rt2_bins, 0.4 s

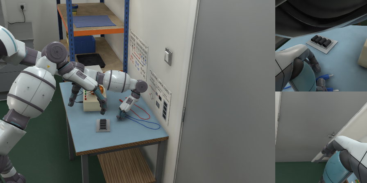R 656 -112 1304, 0 0 -100, 100 0 0, 119, tips 21 -14 152, 30 130 154, 6 130 154. L 603 589 803, -28 16 -95, 22 97 10, 11, tips 25 -37 133, 26 -80 136, 9 -55 93. Base. Camera 1094 -1122 1974, -19 86 -48, 97 24 4

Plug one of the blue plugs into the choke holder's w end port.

0 128 128 128 128 128 128 0 128 128 128 128 128 128 128 128 128 128 128 126 129 128 128 230 128 128 128 128 128 128 128 128 128 128 128 128
